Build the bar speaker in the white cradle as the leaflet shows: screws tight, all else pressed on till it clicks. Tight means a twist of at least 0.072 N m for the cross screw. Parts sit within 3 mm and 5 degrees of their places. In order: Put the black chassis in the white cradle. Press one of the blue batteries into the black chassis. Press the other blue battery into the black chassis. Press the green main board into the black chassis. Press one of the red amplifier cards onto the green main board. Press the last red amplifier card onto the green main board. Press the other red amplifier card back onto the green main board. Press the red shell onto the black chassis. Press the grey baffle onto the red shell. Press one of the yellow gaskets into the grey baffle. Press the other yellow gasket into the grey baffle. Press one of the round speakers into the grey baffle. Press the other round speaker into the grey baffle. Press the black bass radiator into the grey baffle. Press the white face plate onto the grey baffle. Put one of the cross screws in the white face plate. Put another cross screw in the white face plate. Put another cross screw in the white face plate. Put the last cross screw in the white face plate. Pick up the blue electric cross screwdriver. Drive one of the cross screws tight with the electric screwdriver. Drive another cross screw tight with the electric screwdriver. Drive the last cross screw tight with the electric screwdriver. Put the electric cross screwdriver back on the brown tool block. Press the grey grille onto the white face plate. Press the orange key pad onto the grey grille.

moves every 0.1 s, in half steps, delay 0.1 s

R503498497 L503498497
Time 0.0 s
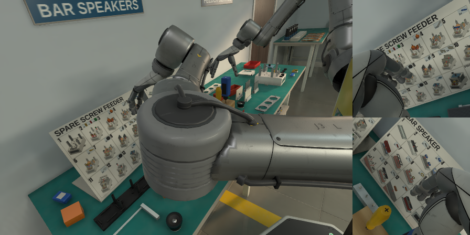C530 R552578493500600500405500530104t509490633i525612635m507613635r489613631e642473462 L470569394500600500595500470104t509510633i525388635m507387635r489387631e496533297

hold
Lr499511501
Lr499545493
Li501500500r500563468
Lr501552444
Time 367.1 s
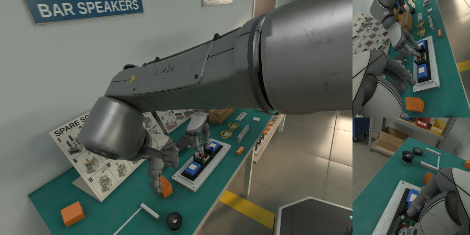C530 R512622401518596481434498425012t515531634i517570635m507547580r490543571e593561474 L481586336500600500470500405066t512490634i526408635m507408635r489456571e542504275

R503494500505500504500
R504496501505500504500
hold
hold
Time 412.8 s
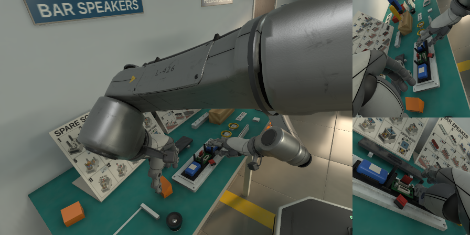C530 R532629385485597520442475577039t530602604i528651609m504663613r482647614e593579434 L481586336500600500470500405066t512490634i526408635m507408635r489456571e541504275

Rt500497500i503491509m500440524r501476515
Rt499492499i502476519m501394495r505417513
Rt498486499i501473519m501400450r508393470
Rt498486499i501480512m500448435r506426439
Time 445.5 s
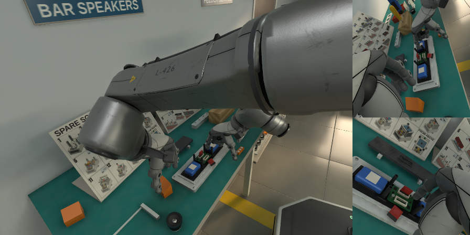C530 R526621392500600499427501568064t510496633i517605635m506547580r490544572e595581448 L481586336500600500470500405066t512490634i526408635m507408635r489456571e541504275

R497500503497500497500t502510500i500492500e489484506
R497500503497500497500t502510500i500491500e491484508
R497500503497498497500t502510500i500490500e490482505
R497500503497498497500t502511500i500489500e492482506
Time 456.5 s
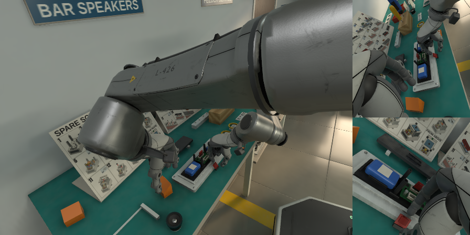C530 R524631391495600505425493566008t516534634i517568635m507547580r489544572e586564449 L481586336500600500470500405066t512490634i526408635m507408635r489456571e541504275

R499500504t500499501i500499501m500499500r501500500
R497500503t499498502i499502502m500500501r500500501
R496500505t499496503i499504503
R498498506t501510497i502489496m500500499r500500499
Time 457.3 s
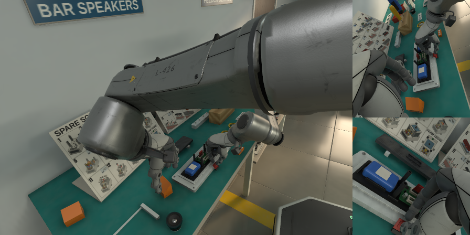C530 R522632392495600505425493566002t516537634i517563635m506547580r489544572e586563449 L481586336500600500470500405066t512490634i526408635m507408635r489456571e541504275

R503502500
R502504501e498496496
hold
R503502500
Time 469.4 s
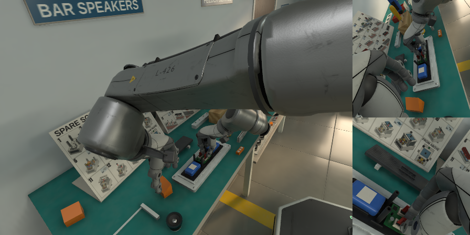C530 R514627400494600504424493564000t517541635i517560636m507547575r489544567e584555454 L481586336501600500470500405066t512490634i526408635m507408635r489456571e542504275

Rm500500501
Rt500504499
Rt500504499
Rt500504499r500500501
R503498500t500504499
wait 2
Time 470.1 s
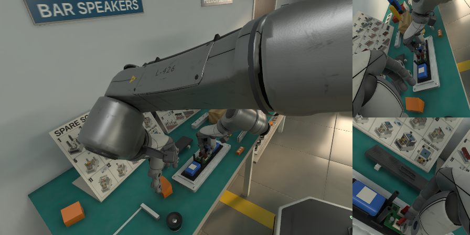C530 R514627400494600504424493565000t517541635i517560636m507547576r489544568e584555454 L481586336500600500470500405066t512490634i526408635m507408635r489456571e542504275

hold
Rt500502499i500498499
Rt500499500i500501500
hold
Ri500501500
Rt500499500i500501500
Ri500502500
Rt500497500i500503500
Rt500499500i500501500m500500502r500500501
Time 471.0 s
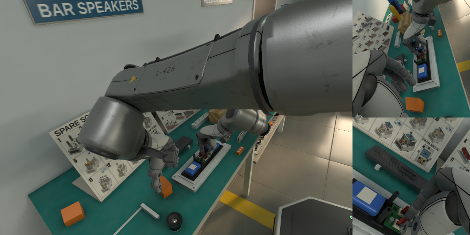C530 R514626399494600504424493564000t517539635i517562636m507547576r489544568e584555454 L481586336500600500470500405066t512490634i526408635m507408635r489456571e542504275

Rr500500502
Rt500501499m500500502r500500502
Rt500501499m500500502r500500502
hold
Ri500499500
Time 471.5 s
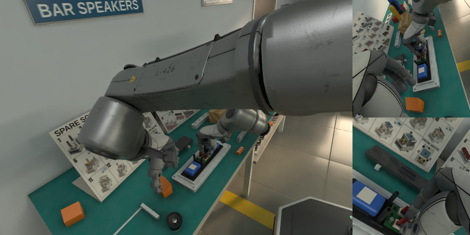C530 R514626399494600504424493565000t517539634i517562636m507547580r489544571e584555454 L481586336500600500470500405066t512490634i526408635m507408635r489456571e542504275

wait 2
R504494501
R504490501
R502486501
R502484501500500497500
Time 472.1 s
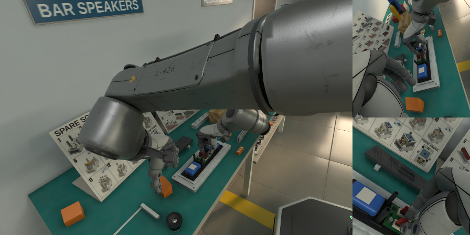C530 R514625400494600503424493564000t517539634i517562636m507547580r489544571e584555455 L481586336500600500470500405066t512490634i526408635m507408635r489456571e542504275

R502484501
R500484503500502497500
R496486505500502497500e495486493
R493490508
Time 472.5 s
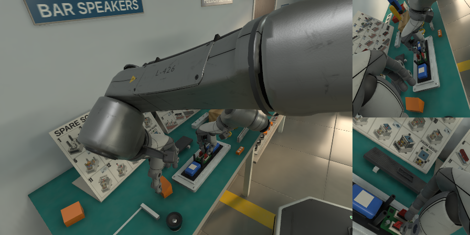C530 R513622400496600503424495565000t517539634i517562636m507547580r489544571e583552455 L481586336500600500470500405066t512490634i526408635m507408635r489456571e542504275

R494494510
R494498510
R492498509
R492498509
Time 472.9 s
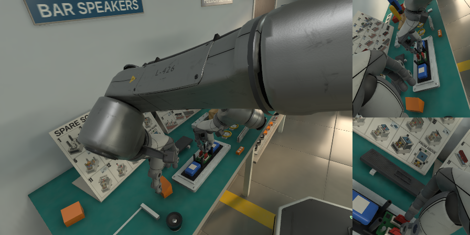C530 R511622402496600503424495565000t517539634i517562636m507547580r489544571e583551455 L481586336500600500470500405066t512490634i526408635m507408635r489456571e542504275

R491498511
R494498510
R498500506
R500504503
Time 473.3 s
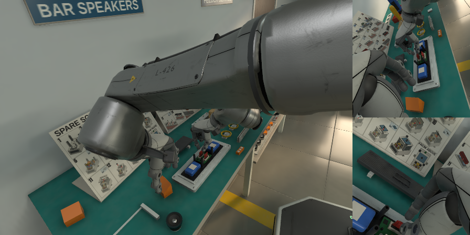C530 R509622404496600503424495565000t517539634i517562636m507547580r489544571e583551455 L481586336500600500470500405066t512490634i526408635m507408635r489456571e542504275

hold
hold
hold
R502500501
R502502501502500501500
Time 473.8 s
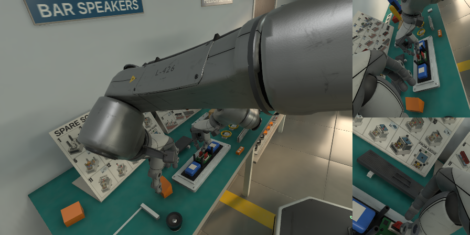C530 R509623404496600503424495565000t517539634i517562636m507547580r489544571e583552455 L481586335500600500470500405066t512490634i526408635m507408635r489456571e542504275

R503504500503500503500
R503504500502500504500
R503504500
R503504500
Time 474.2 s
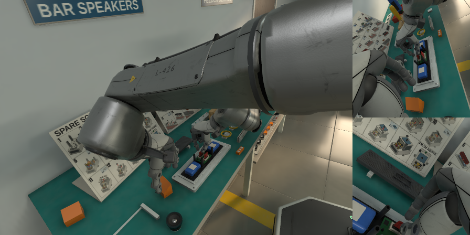C530 R509624404495600505424493565000t517539634i517562636m507547580r489544571e583553454 L481586335500600500470500405066t512490634i526408635m507408635r489456571e542504275

R503504500
R503502500
R503502503
R503502503
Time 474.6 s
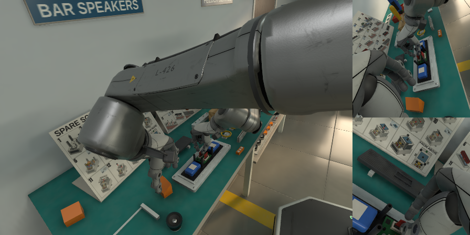C530 R509625404494600505424493565000t517539634i517562636m507547580r489544571e584554454 L481586336500600500470500405066t512490634i526408635m507408635r489456571e542504275

hold
R503500500t500501500
hold
hold
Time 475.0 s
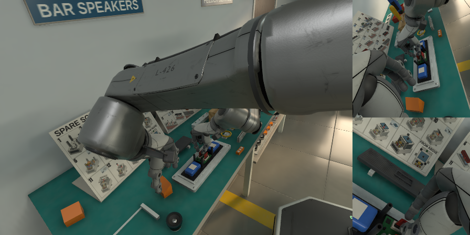C530 R509626404494600505424493565000t517539634i517562636m507547580r489544571e584554454 L481586336500600500470500405066t512490634i526408635m507408635r489456571e542504275

hold
Rt500501500i500496499
R504498501t501504500i501493499
hold
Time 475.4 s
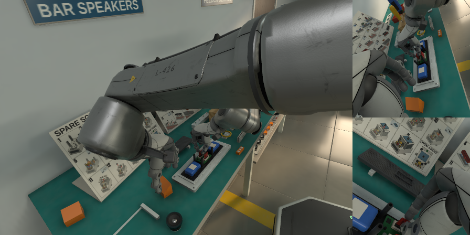C530 R509626404494600505424493565000t517539634i517560636m507547580r489544571e584554454 L481586336500600500470500405066t512490634i526408635m507408635r489456571e542504275

Rt500503499i500498499
R503498500t500505498i500497498m500500498r500500498
Rm500500496r500500497
Rt501506499i501494499r500500497
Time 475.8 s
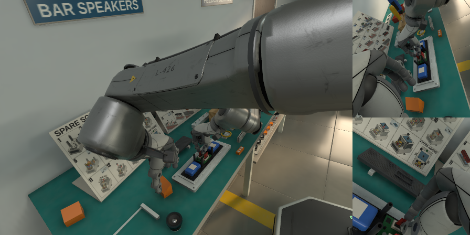C530 R509626404494600505424493565000t517541634i517559635m507547579r489544570e584554454 L481586336500600500470500405066t512490634i526408635m507408635r489456571e542504275

Rm500500497r500500497
hold
hold
Rt501507498i501493498m500500499r500501499
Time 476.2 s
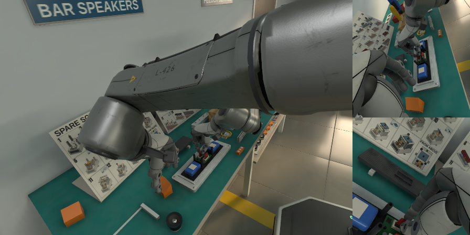C530 R509626404494600505424493565000t517541635i518559636m507547575r489544567e584554454 L481586336500600500470500405066t512490634i526408635m507408635r489456571e542504275

Rt501511496i502489496m500500497r500501498
R503500500t501511496m500500497r500501497
Rt501512496i502488496m500500497
R504500501t501512496m500500497r500501497
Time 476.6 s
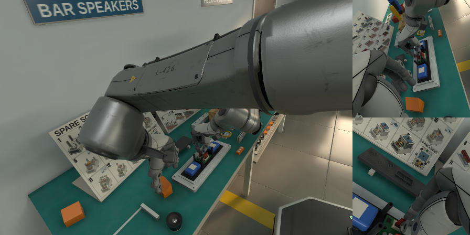C530 R509626403494600505424493565000t517541634i518558636m507547572r489545564e584554454 L481586336500600500470500405066t512490634i526408635m507408635r489456571e542504275

R504502501
Rt501512497m500501498r500501498
hold
R502502501
hold
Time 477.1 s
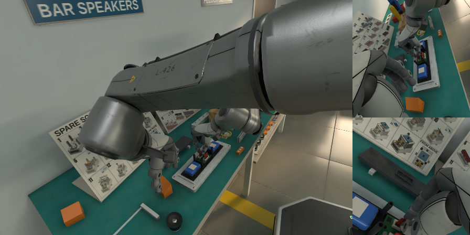C530 R509626403494600505424493565000t517541635i518558636m507548569r489546561e584554454 L481586335500600500470500405066t512490634i526408635m507408635r489456571e541504275

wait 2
R502500501t501510497i501491497m500500499r500500499
Rt501509497i501492497
R502498501t501508497i501493497m500500501r500500501
Ri501493498
Rt501508498i501494498m500499503r500499502
Rt501507498r500499502
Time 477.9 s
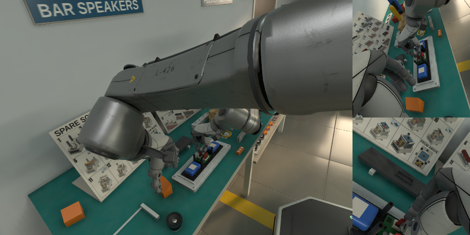C530 R509626404494600505424493565000t517541635i518558636m507548569r489546562e584554454 L481586336501600500470500405066t512490634i526408635m507408635r489456571e541504275

Rr500499502
Ri501494498m500500502
Rt501506499i501495499r500500502
R504496501i501496499m500500502
Rm500500502r500499502
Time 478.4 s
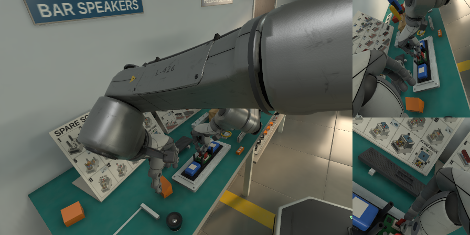C530 R509626404494600505424493565000t517540635i518559636m507548573r489545565e584554454 L481586335500600500470500405066t512490634i526408635m507408635r489456571e542504275

R502496501t501505498r500499502
Rm500500502
R503494500r500500501
Ri500496499r500500501
Rm500500501
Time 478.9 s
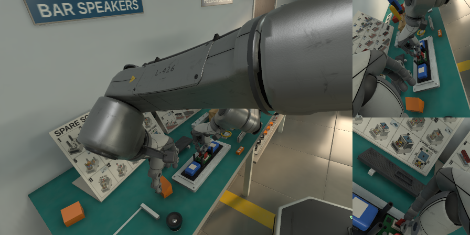C530 R509626404494600505424493565000t517541635i518559636m507547575r489544567e584554454 L481586336501600500470500405066t512490634i526408635m507408635r489456571e542504275

Rt501504499
hold
Rt501503499i501497499
R502494501t500501500i500499500
R502490501t500499500i500501500
R504484501e494486498
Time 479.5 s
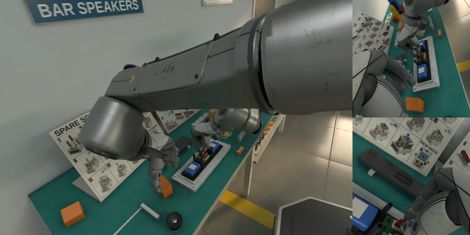C530 R509625404494600505424493565000t517541635i518559637m507547576r489544567e584554454 L481586336500600500470500405066t512490634i526408635m507408635r489456571e542504275

R504480501t500498500i500502500
R502476501i499506500m500500502r500500502
R502474501t500501500i499506500m500500503r500499503
R502472501t500501500i499505500m500500503
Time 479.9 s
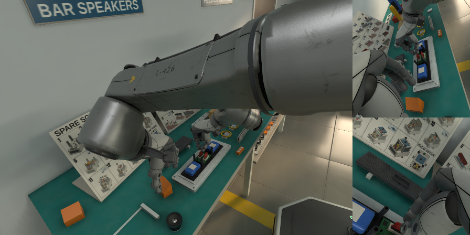C530 R509621404494600505424493565000t517539635i518556636m507547577r489544569e583550455 L481586336501600500470500405066t512490634i526408635m507408635r489456571e542504275

R502472501i499504500r500500502
R502476501i499504500
R503480500i499505500m500500501
R503484500i499505500
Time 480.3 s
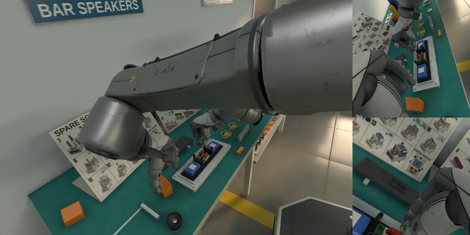C530 R509615404494600505424493565000t517540635i518556636m507547580r489544571e582548456 L481586336500600500470500405066t512490634i526408635m507408635r489456571e542504275

R504488501i499505500
Ri499505500
Ri499505500
Ri499505500
